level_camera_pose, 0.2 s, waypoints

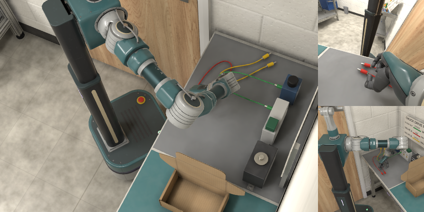R -47 1808 887, -23 92 -31, -81 -1 58, 14, tips 17 26 106, 17 68 108, 7 44 74, -10 40 66, -21 39 59. Base. Camera 1845, -9 89 45, 99 10 0
R488952472477592469419499558014t500500500i500500500m500500500r500500500l500500500 B500500500

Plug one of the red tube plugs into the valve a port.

R484955464478593469419500558014t499500500i500501500
